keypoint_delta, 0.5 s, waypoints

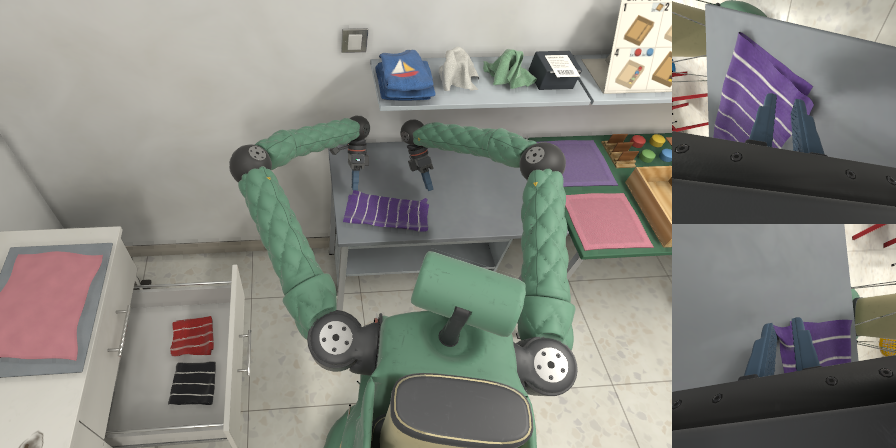R 380 1331 1204, 35 79 -50, 7 -56 -83, 19. L 111 1338 1205, -1 83 -57, -7 56 82, 18. Base. Camera 2120, 2 79 61, 100 -3 0

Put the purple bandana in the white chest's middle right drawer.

R515476434472522545495529535 L551483471488515541463521528 B500500500
